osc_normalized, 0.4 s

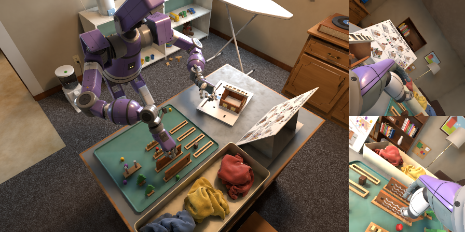R 659 -169 924, 0 0 -100, 100 6 0, 24, tips 15 27 124, 23 67 125, 6 67 125, -10 40 66. L 546 164 995, 57 -82 0, -82 -57 -1, 26, tips 15 -26 124, 23 -67 125, 6 -67 125, -10 -40 66. Base. Camera 1111 -478 1816, -52 40 -76, 61 79 -1

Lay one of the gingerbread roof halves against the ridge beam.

[0.002, 0.008, -0.109, 0.000, 0.000, 0.000, 0.58, -0.004, -0.019, 0.005, 0.000, -0.006, 0.000, 0.000, 0.005, 0.011, 0.005, 0.000, 0.005, 0.000, 0.000, 0.000, 0.000, 0.000, 0.000, 0.47, 0.000, 0.000, 0.000, 0.000, 0.000, 0.000, 0.000, 0.000, 0.000, 0.000, 0.000, 0.000, 0.000, 0.000, 0.000]
